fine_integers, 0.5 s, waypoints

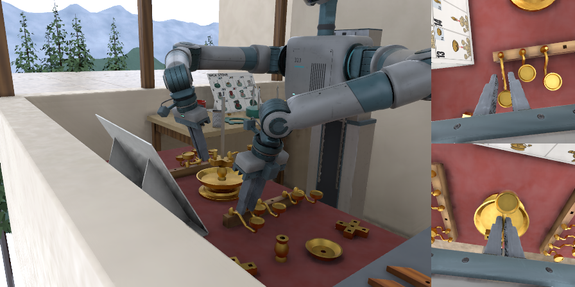R 609 3 141, -33 1 -94, 0 -100 -1, 6. L 650 256 78, 0 -33 -94, -100 -1 0, 22. Base. Camera 1184 852 463, -57 -78 -26, -81 59 1
60933,255,14118,-30823,-38,5265,608,64994,25594,7827,20441,-20311,3501,2217,0,0,0

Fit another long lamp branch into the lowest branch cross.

60981,272,12762,-30837,-37,5213,34,64988,25593,7825,20443,-20311,3497,2217,0,0,1
